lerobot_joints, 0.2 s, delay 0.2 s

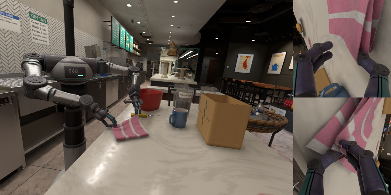R joints 66 6 86 70 25 29 -126, 447 99 889, 60 57 -56, 40 38 83, 0, tips 0 -4 97, 8 1 97, -8 1 98. L joints 83 59 71 95 37 17 -125, 466 221 930, 75 -32 -58, -53 22 -82, 25, tips 0 19 96, 8 -17 97, -8 -17 97. Torso joints 367. Camera 1007 -164 1176, -76 61 -22, 61 79 8
{"right_j1.pos": 65.6, "right_j2.pos": 6.3, "right_j3.pos": 85.8, "right_j4.pos": 69.9, "right_j5.pos": 25.3, "right_j6.pos": 29.0, "right_j7.pos": -126.4, "right_grip.pos": 0, "right_thumb_x.pos": 0.0, "right_thumb_y.pos": -4.4, "right_thumb_z.pos": 96.5, "right_index_x.pos": 7.6, "right_index_y.pos": 1.4, "right_index_z.pos": 97.3, "right_middle_x.pos": -7.6, "right_middle_y.pos": 1.3, "right_middle_z.pos": 98.4, "left_j1.pos": 83.3, "left_j2.pos": 58.9, "left_j3.pos": 70.7, "left_j4.pos": 94.7, "left_j5.pos": 37.1, "left_j6.pos": 16.8, "left_j7.pos": -125.4, "left_grip.pos": 30, "left_thumb_x.pos": 0.0, "left_thumb_y.pos": 18.8, "left_thumb_z.pos": 96.2, "left_index_x.pos": 7.6, "left_index_y.pos": -17.4, "left_index_z.pos": 96.6, "left_middle_x.pos": -7.6, "left_middle_y.pos": -17.4, "left_middle_z.pos": 96.5, "t1.pos": 367.4}

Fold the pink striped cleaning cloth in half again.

{"right_j1.pos": 65.3, "right_j2.pos": 6.4, "right_j3.pos": 85.7, "right_j4.pos": 69.6, "right_j5.pos": 25.1, "right_j6.pos": 28.8, "right_j7.pos": -126.4, "right_grip.pos": 0, "right_thumb_x.pos": 0.0, "right_thumb_y.pos": 13.5, "right_thumb_z.pos": 85.5, "right_index_x.pos": 7.6, "right_index_y.pos": -13.0, "right_index_z.pos": 89.3, "right_middle_x.pos": -7.6, "right_middle_y.pos": -15.3, "right_middle_z.pos": 88.9, "left_j1.pos": 95.1, "left_j2.pos": 55.5, "left_j3.pos": 53.2, "left_j4.pos": 94.3, "left_j5.pos": 16.6, "left_j6.pos": 12.7, "left_j7.pos": -97.6, "left_grip.pos": 29, "left_thumb_x.pos": 0.0, "left_thumb_y.pos": 17.8, "left_thumb_z.pos": 96.0, "left_index_x.pos": 7.6, "left_index_y.pos": -17.5, "left_index_z.pos": 96.6, "left_middle_x.pos": -7.6, "left_middle_y.pos": -17.5, "left_middle_z.pos": 96.5, "t1.pos": 369.7}
